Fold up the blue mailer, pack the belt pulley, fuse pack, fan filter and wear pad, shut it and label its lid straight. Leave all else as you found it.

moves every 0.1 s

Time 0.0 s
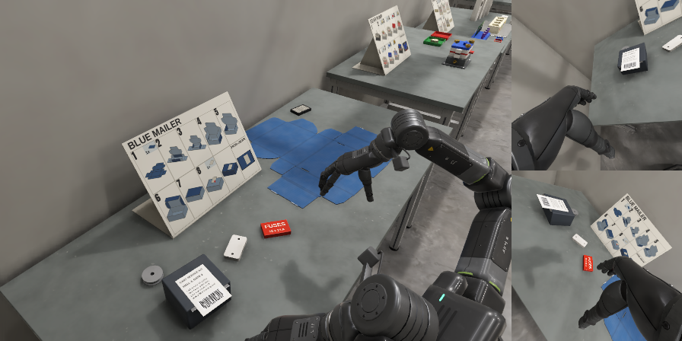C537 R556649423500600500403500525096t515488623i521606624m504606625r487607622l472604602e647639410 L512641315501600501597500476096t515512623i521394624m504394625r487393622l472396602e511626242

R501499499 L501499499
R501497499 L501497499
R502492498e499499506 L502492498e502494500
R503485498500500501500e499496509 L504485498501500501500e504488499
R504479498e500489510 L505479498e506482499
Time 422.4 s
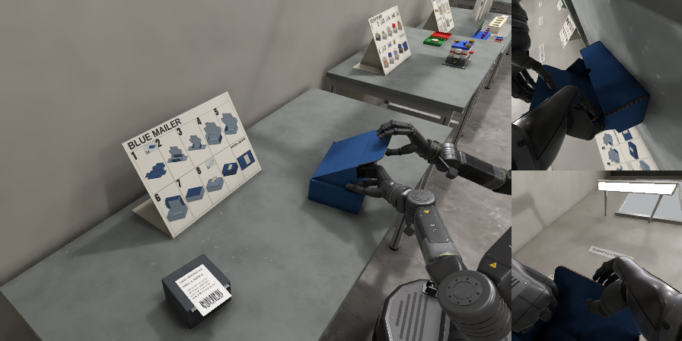C537 R594643475402522502478402501037t515520625i521573625m504572625r488573622l473575609e719684476 L571669458413526541458502409000t515466625i521453624m504452624r488449621l473446609e595643341

Rt500504500i500495500m500495500r500495500l500495500 Lt504488496i499508496m500502498
Rt500504500i500495500m500495500r500495500l500495500 Lm500502499
Rt500505500i500495500m500495500r500495500l500495500
Rt500505500i500495500m500495500r500495500l500495500 Li498509496
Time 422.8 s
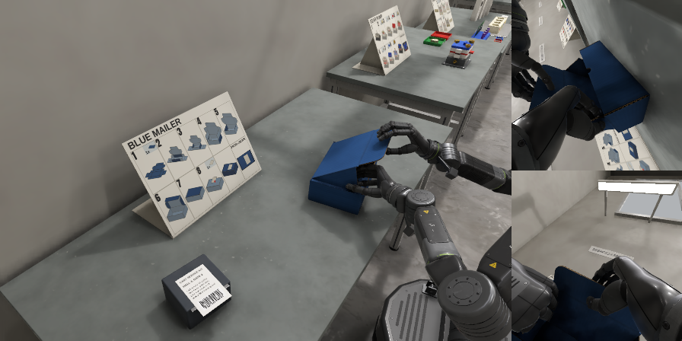C537 R594643475402522502478402501027t515525625i521567625m504567625r488567622l473569609e719684476 L571669458413526541458502409000t516466624i522453624m504451624r488449621l473446609e595643341

Rt500505500i500495500m500495500r500495500l500495500 Lt504487496i498510496m501503498
Rt500505500i500495500m500495500r500495500l500495500 Lt503488497i498509496
Rt500505500i500495500m500495500r500495500l500495500
Rt500505500i500495500m500495500r500495500l500495500 Lt503486496i498509496
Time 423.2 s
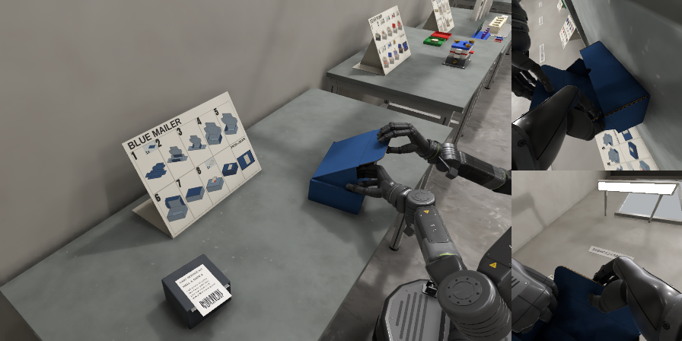C537 R594643475402522502478402501015t515531625i521561626m505560625r488561622l472563609e719684476 L572669458413526541458502409000t515467625i521454624m505452623r488449621l473446609e595643341

Rt500505500i500494500m499495500r500495500l500495500 Lt504487496i499507497m500502499
Rt500505500i500494500m499495500r500495500l500495500
Rt500505500i500494500m500495500r500495500l500495500 Lt504486496i498509496
Rt500501500i500494500m500495500r500495500l500495500 Lt504485495i498511495m500503499
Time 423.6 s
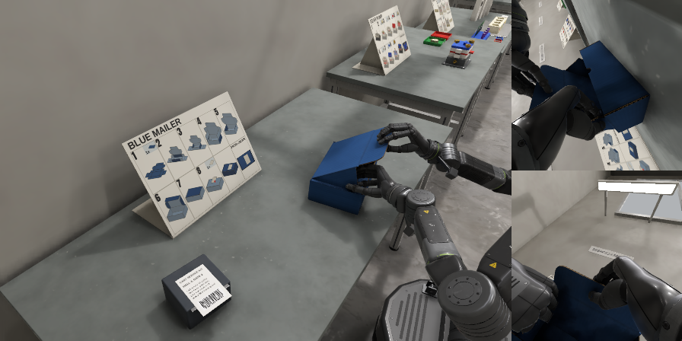C537 R594643475402522502478402501004t515535625i521554626m504554626r488555622l472557609e719684476 L571669458413526541458502409000t516466625i522453625m505451624r488449621l473446609e595643341

Rt500505498i500498499m500500499r500494500l500494500 Lt504483494m500504498
Rt501510496i500496497m500500498 Li496512494
R499500501t501514495i499495497m500500499
L500501501
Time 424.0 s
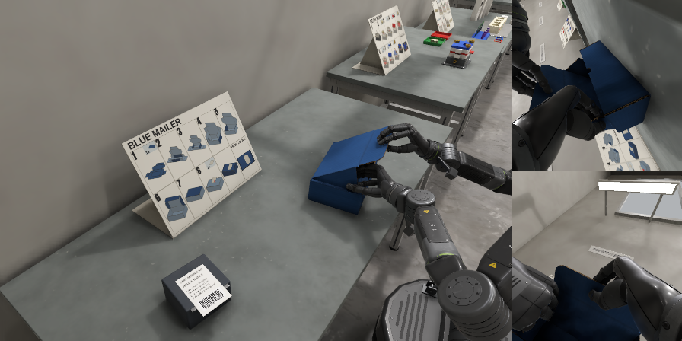C537 R594643475403522502478403501001t516538624i521554625m504553624r488550622l472551609e719684476 L571669458413526541458502409000t516466625i523454624m504452624r488449621l473446609e595643341

Ri499493498m500498500
Ri500492497
Rt501511496i500491496r500499500
Rt501512496l500499500
Rt501514495i499491496m500498499
Rt501515495i499490497
hold
Ri499489496
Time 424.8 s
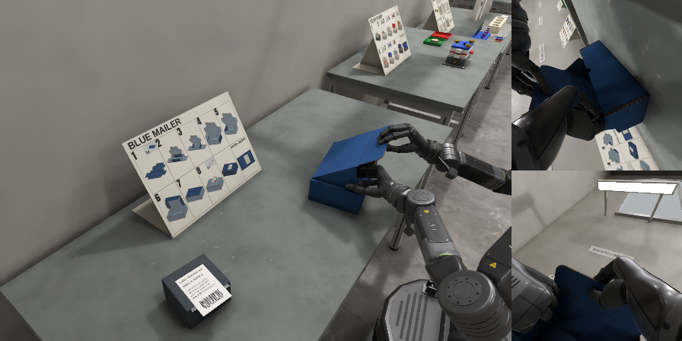C537 R594643475403522502478402501000t515539624i521554626m504551624r488548622l472550609e719684476 L571669458413526541458502409000t516466624i523454624m504452624r488449621l473446609e595643341

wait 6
Lt502491497i498506497m500502499
Lt500501500i500501500m500501500
Li500499500m500499500r500499500l500499500
Lt500501500i500499501m500498500r500498500l500498500
Lt501501500i500498501m500497500r500497500l500497500
Lt501502500i500497500m500497500r500496500l500496500
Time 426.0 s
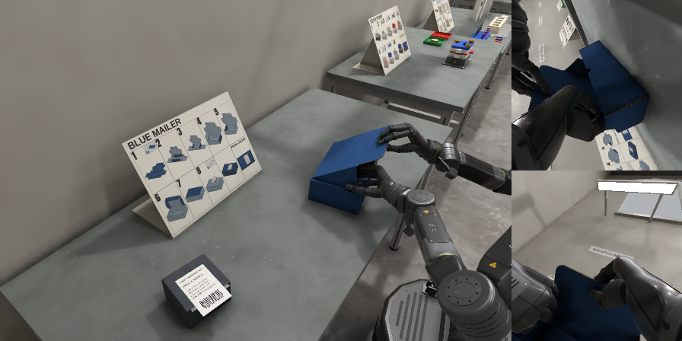C537 R594643475403522502478402501000t515539624i520554626m504551624r488548622l472550609e719684476 L571669458413527541458502409003t515468625i523451625m504450624r488447620l473444609e595643341

Lt500507500i500487500m500489501r500490501l499491500
Rt500514495m501497498 Lt500512500i500481500m500485501r500487501l500489500
Lt499515499i500476499m500481501r500483501l500485500
Lt500517500i499478500m500480501r500482500l499484501
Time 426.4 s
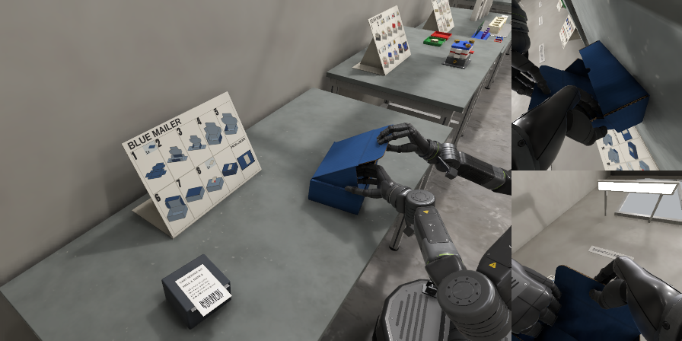C537 R594643475402522502478402501000t515539624i520554626m504551624r488548622l472550609e719684476 L571669458413527541458502409029t515479625i523434625m504435625r488433622l473432609e595643341

Lt500518500i499480500m500479501r500480500l499480500
Lt500518500i499481500m500480500r500481500l500481499
Lt500518500i499482500m500481500r500482500l501483496
Lt500517499i499482500m500482500r500485500l501486495
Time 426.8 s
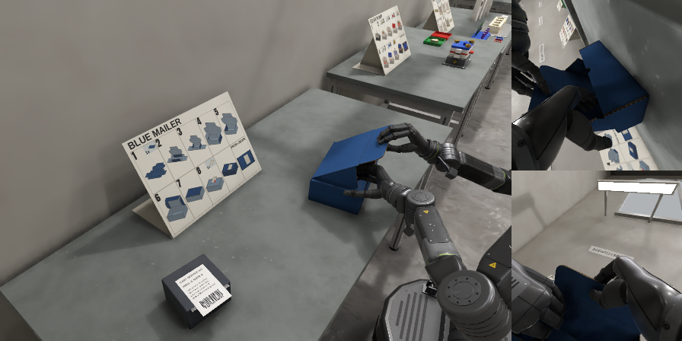C537 R594643475403522502478402501000t515539624i520554626m504551624r488548622l472550609e719684476 L571669458413526541458502409077t515501625i522409626m504410625r488410622l472408608e595643341

Lm500484500r500487500l500488494
Li500491498r500491500
Lr500493500
Ll499496498
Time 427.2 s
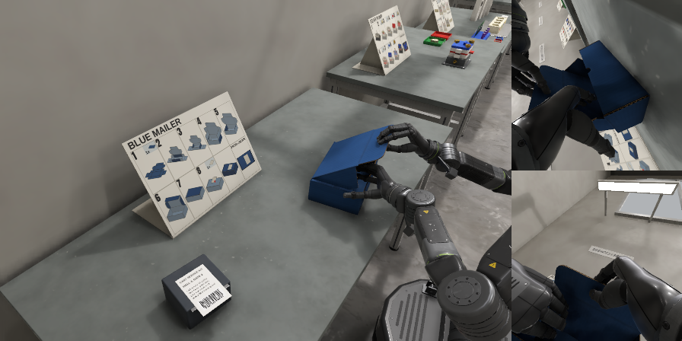C537 R594643475403522502478402501000t515539624i520554626m504551624r488548622l472550609e719684476 L571669458413526541458502409096t515511623i521398625m504395626r488396622l473399604e595643341

hold
hold
L504498500
L510496498
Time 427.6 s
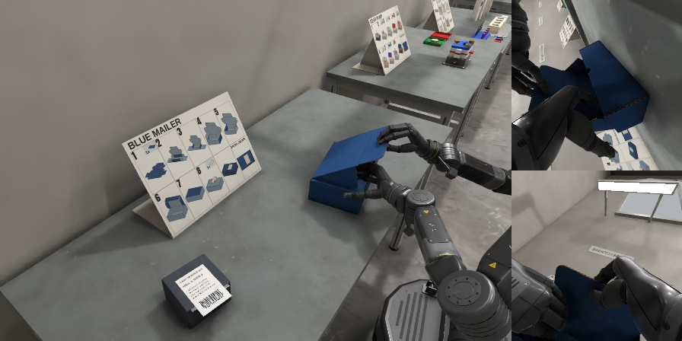C537 R594643475403522502478402501000t515539624i520554626m504551624r488548622l472550609e719684476 L572669458413526541458502409096t515512623i521397625m504394626r488393622l472395602e595643341

L518493494e501496494
L525491490
L526491483500500498500
L524493476499499495500
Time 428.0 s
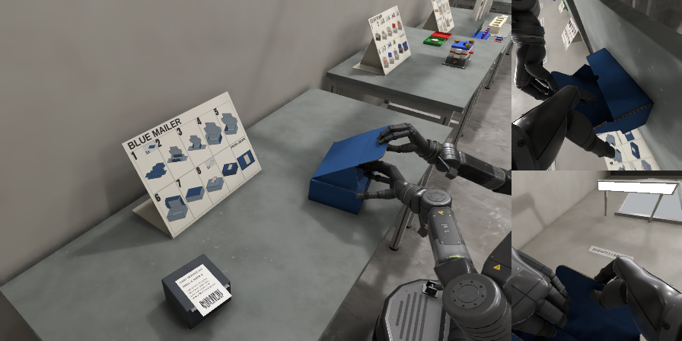C537 R594643475403522502478402501000t515539624i520554626m504551624r488548622l472550609e719684476 L581666454413527541458502409096t515512623i521397625m504394625r488393622l472395602e597642337

L518494470498498492500
L513495467497498491500
L504495468497497489500
Rt500513495 L494496474497497488500
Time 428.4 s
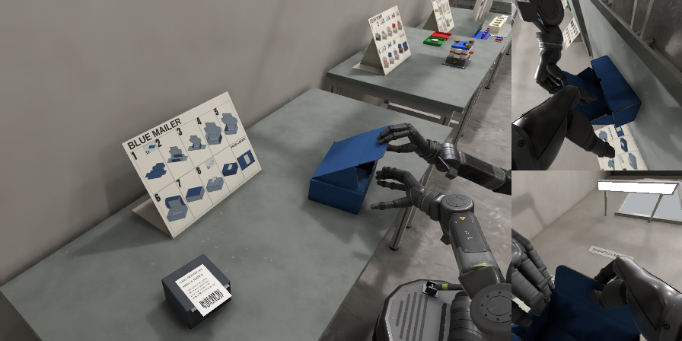C537 R594643475402522502478402501000t515539624i520554626m504551624r488548622l472550609e719684476 L586664441416539537461504408096t515512623i521397625m504394625r488393622l472395602e601633326

L485495479497496486500
L479495481496496484500
L476495482495495483500
L473495483495495483500
